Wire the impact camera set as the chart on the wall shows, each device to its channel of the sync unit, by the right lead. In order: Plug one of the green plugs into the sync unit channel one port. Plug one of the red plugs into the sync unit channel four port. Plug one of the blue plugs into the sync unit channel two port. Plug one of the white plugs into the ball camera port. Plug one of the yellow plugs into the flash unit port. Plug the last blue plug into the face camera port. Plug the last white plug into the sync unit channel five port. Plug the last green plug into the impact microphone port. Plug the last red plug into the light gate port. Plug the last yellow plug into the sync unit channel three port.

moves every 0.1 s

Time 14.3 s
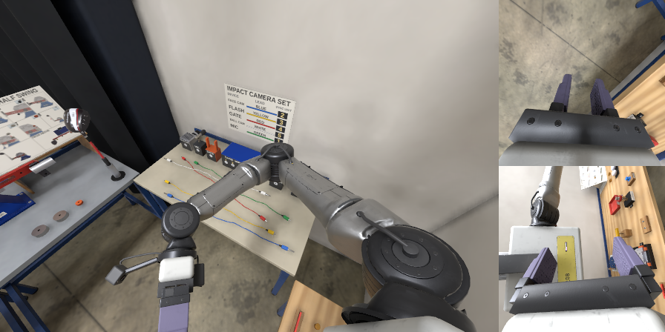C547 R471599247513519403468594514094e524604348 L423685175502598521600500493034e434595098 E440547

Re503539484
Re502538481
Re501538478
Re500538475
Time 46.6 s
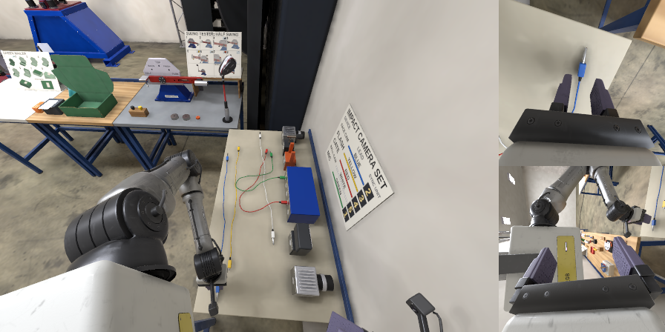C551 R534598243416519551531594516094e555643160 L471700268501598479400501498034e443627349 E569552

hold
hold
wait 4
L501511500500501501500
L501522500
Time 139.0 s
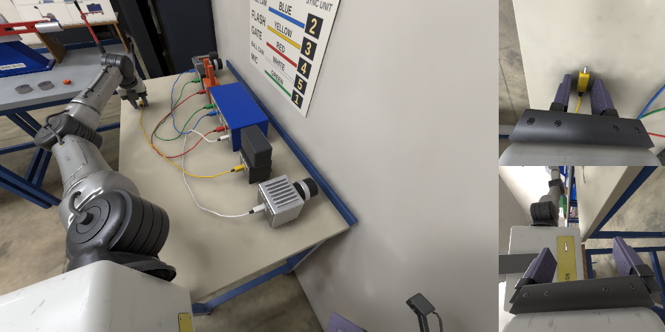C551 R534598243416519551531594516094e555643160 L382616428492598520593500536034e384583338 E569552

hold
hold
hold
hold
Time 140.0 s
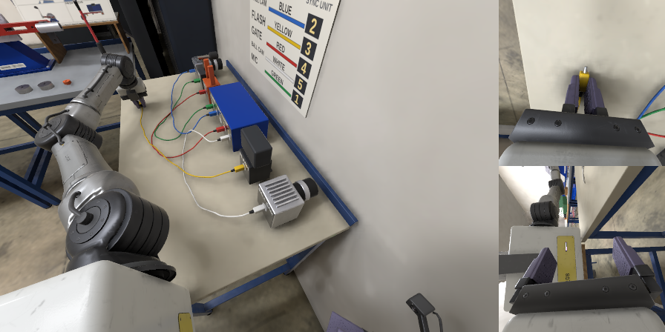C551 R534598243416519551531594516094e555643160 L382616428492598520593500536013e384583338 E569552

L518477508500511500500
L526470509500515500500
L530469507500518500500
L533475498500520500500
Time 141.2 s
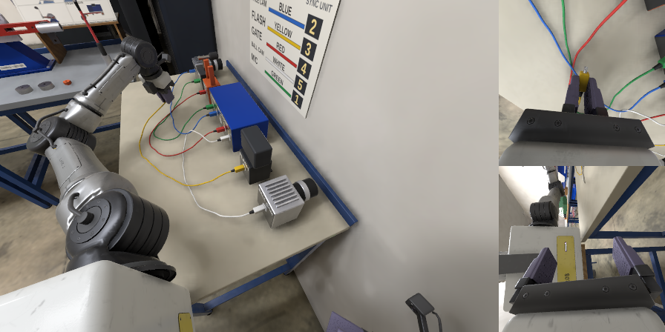C551 R534598243416519551531594516094e555643160 L424600410509598519589500455013e382583335 E569552

L536501473500519500500e496496496
L536501473499520500500e497492498
L536502474499520499500e500496501
L537502474500519499500e503503503
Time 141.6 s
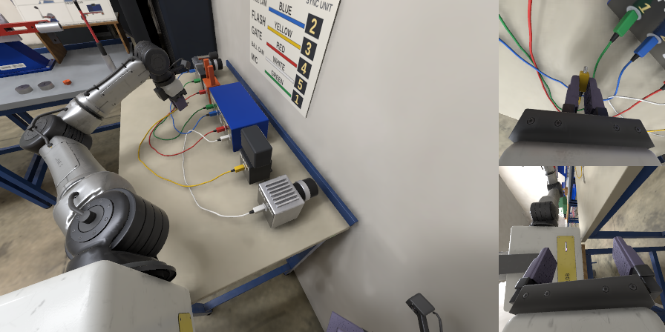C551 R534598243416519551531594516094e555643160 L440600398514598516573500431013e381581334 E569552

L537503473500519500500
L537503474499520500500
L536504475499520499500
L535509479500518499500
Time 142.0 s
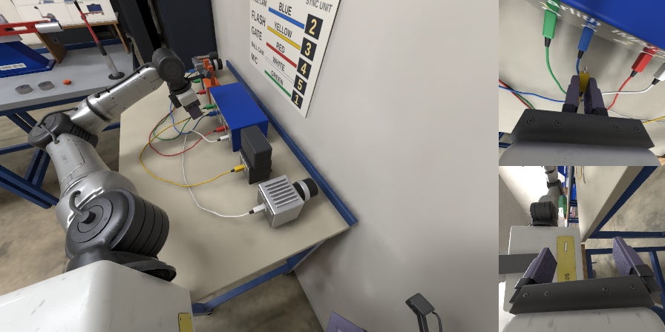C551 R534598243416519551531594516094e555643160 L456602387518598511550500413013e383581337 E569552

L532514484500515500500e511503511
L526513493499510500500e512502512
L520509500500505499500
L510505502500502500500
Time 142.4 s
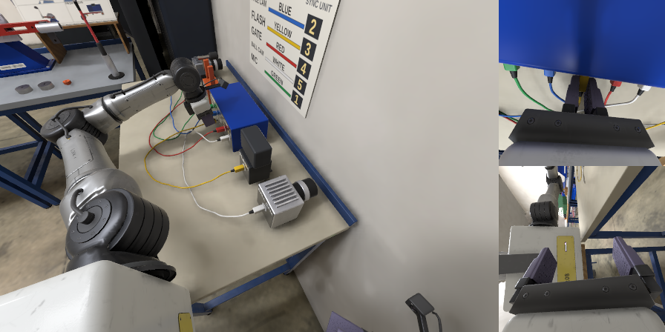C551 R534598243416519551531594516094e555643160 L466607385520598508538500408013e387581341 E569552

hold
hold
hold
L503499500
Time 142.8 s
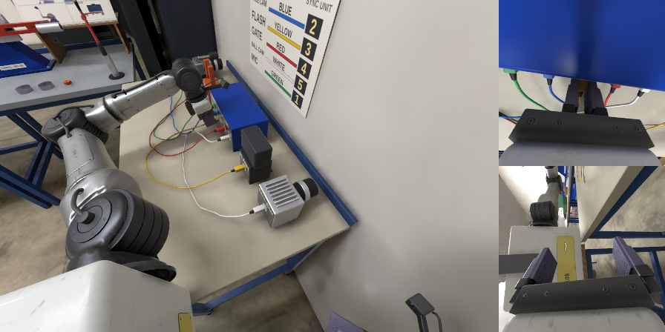C551 R534598243416519551531594516094e555643160 L466607385520598508538500407013e388581342 E569552

L506499502
L508500503500499500500
L507500503
L508499503
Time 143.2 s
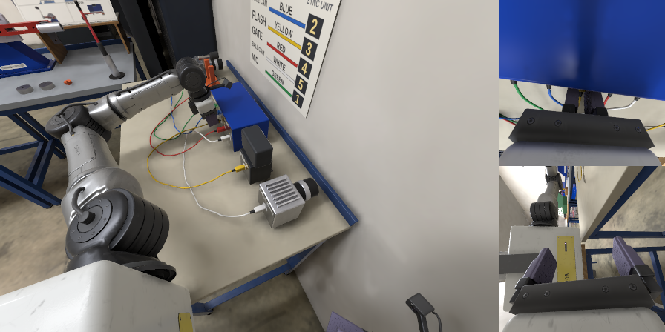C551 R534598243416519551531594516094e555643160 L468607386519598508539500408013e390580344 E569552

L509499504
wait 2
L507499503
hold
L508499503
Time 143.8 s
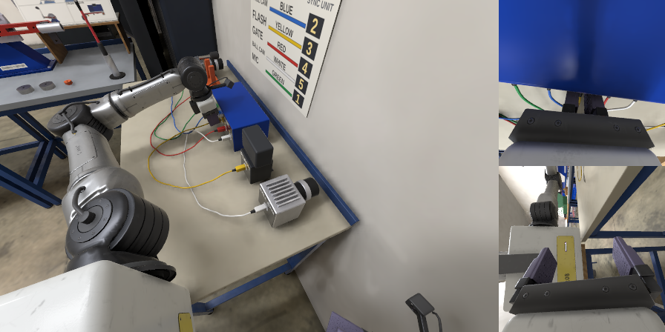C551 R534598243416519551531594516094e555643160 L469607386518598507539500408013e391579345 E569552

L511499505
L514499506
hold
hold
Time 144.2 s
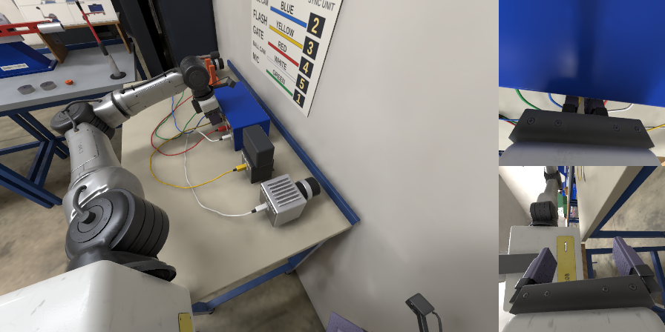C551 R534598243416518551530594516094e556643161 L470607386518598507539500408013e393579346 E569552

hold
L505499502
L501499500501500498510
L500499500501500498509
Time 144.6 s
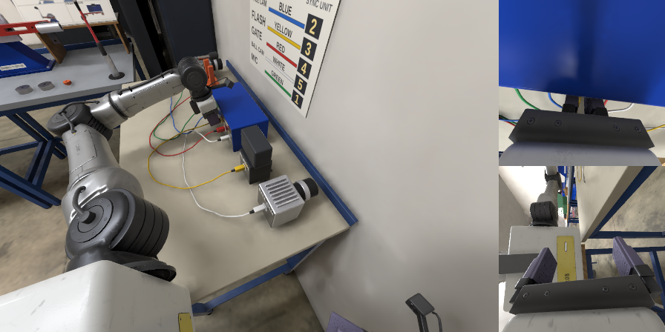C551 R534598243416519551531594516094e555643160 L469607386519598508539500408013e391579345 E569552

hold
L501499500
hold
hold
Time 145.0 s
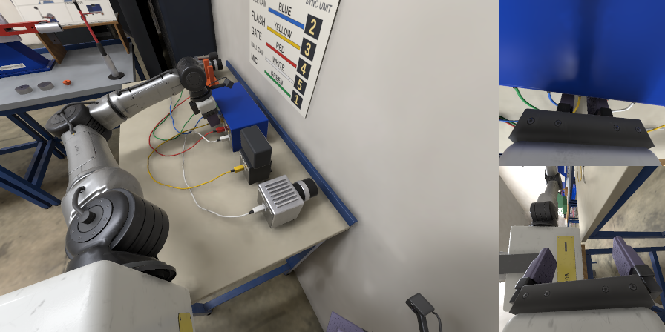C551 R534598243416519551531594516094e555643160 L469607386520598508539500408022e390580344 E569552

hold
hold
hold
L500501500500500501478
hold
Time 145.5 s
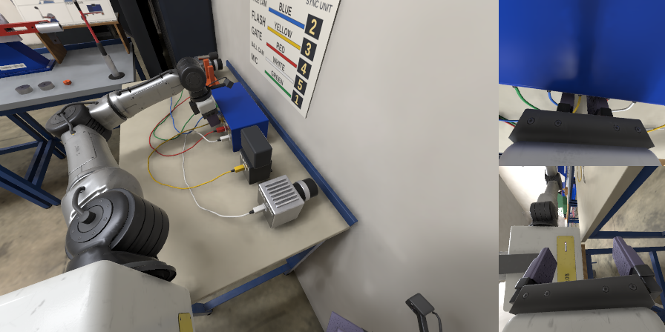C551 R534598243416519551531594516094e555643160 L469607386519598508539500408022e390579344 E569552

hold
hold
hold
hold
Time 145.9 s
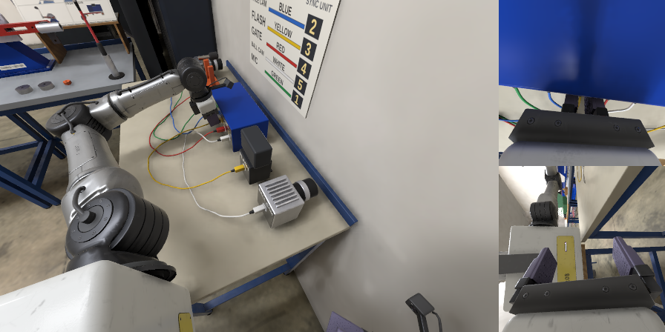C551 R534598243416519551531594516094e555643160 L469607386519598508539500408013e390579344 E569552

hold
hold
L503499501
L506499502
L508499503
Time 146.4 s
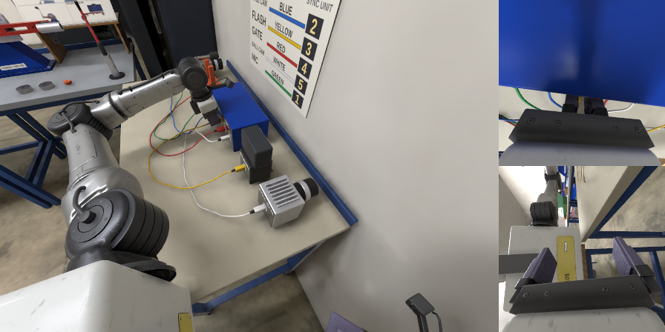C551 R534598243416519551531594516094e555643160 L470607386518598508539500408013e391579345 E569552

L511499505e507501506
Le505503504
hold
L511499505501500498500
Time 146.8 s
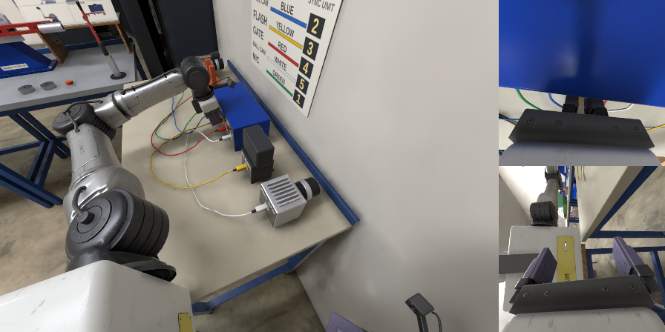C551 R534598243416519551531594516094e556643160 L470607386518598507539500408013e393580346 E569552

hold
L510499504
L507499503
L504499502
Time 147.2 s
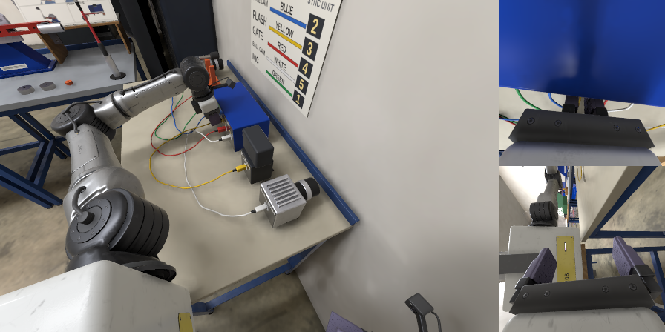C551 R534599243416519551530594516094e555643160 L470607386518598507539500408013e392580346 E569552

L501499500
L499499499
L499499499
L499499499
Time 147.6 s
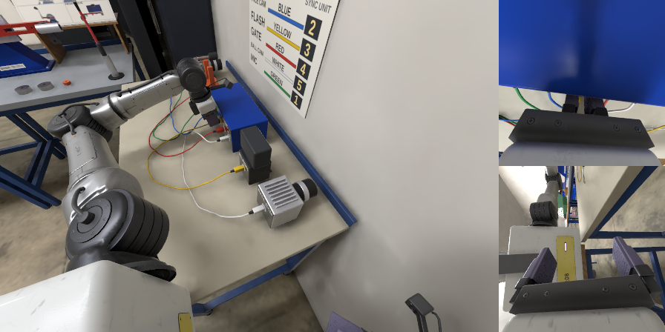C551 R534598243416519551531594516094e555643160 L469607386519598508539500408013e390580344 E569552

hold
hold
L500499499500500500521
L500499500
L500499500
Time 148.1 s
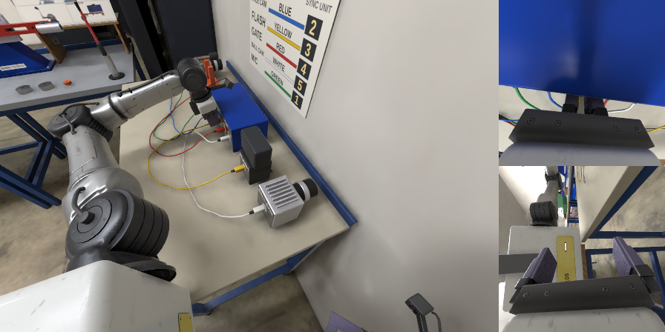C551 R534598243416519551531594516094e555643160 L469607386519598508539500408013e390580344 E569552

hold
hold
hold
hold
hold
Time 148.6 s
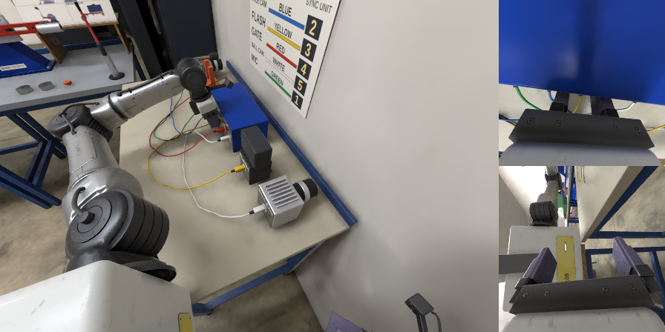C551 R534598243416519551531594516094e555643160 L469607386519598508539500408034e390580344 E569552

L494486497
L487471495
L481460493
L477455491e491492493
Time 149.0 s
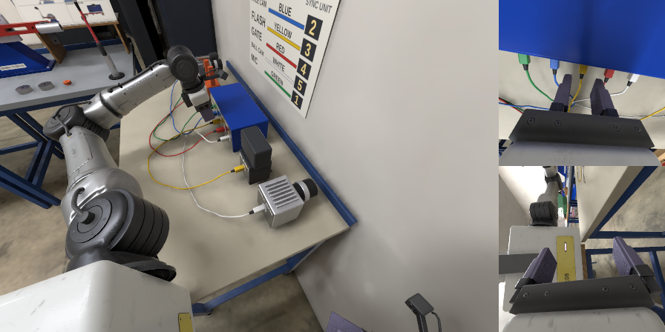C551 R534598243416519551531594516094e555643160 L464596384519598509539500408034e388580343 E569552

L476454490e487481490
L476456490e486472489
Re500499500 L481464492e489473489
L487475495e492480491
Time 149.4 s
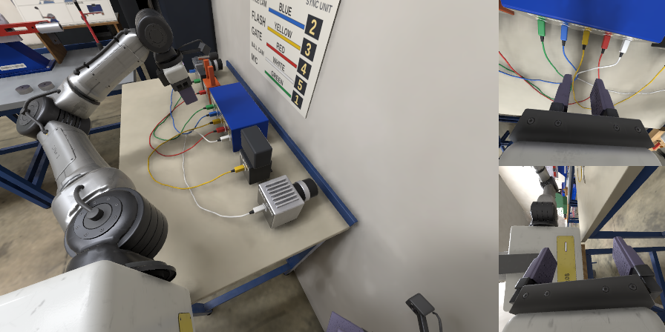C551 R534598243416519551531594516094e555643160 L455578380519598509539501408034e384570338 E569552

L494488497e496489495
L499496499
hold
hold
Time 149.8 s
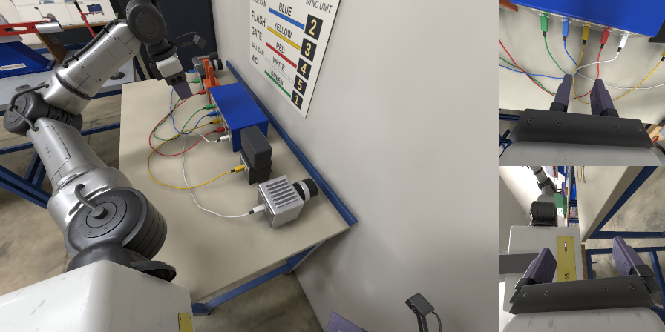C551 R534598243416519551531594516094e555643160 L453575379519598508539500408034e382567337 E569552

hold
hold
hold
hold
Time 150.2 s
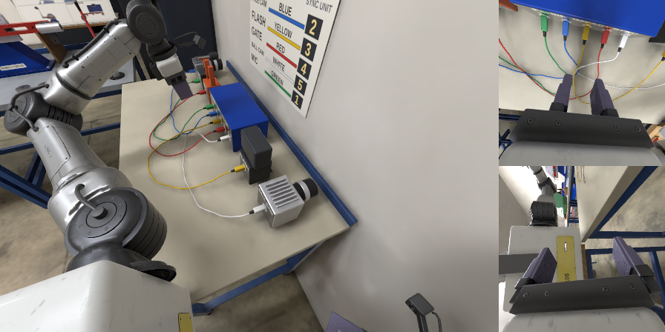C551 R534598243416519551531594516094e555643160 L453575379519598508539500408034e383567337 E569552

hold
hold
hold
hold
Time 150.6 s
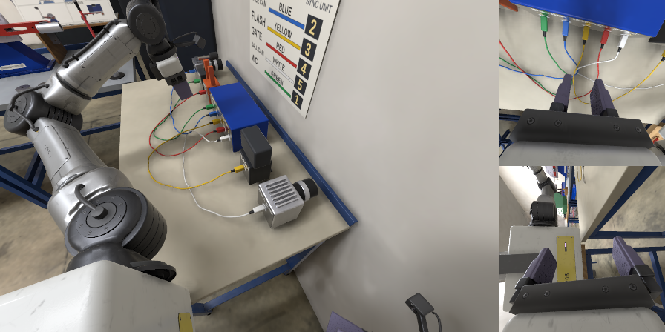C551 R534598243416519551531594516094e555643160 L453575379519598508539500408034e382567337 E569552

done
